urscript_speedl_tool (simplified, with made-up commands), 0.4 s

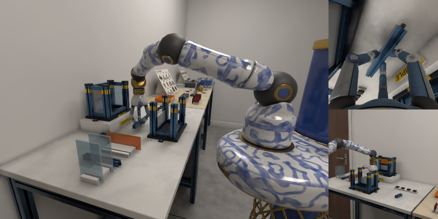R -129 311 847, 0 100 0, -95 0 30, 28, tips 0 -20 146, 20 11 146, -20 10 146. Base. Camera 355, 0 28 96, 100 -1 0

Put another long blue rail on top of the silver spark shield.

speedl(in_tool([0.002, -0.032, -0.234, 0.00, 0.00, 0.00]), a=5)
rq_move(232)
set_thumb([0.000, 0.000, 0.000])
set_index([0.000, 0.000, 0.000])
set_middle([0.000, 0.000, 0.000])
set_base([0.000, 0.000, 0.000])
